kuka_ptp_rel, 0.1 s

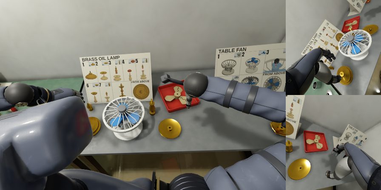R joints 129 65 -123 131 -114 79 -92, 470 -281 272, 0 0 -100, 94 -35 0, 59, tips 14 10 124, 24 84 126, 6 84 125, -10 40 66, -21 39 59. L joints -35 108 45 140 82 -54 42, 401 209 282, 0 0 -100, -88 47 -1, 56, tips 15 -11 125, 24 -82 126, 6 -83 125, -10 -40 66, -21 -39 60. Torso joints 675. Camera 28 -159 820, 64 12 -76, 8 -99 -8

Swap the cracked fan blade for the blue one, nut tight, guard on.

END
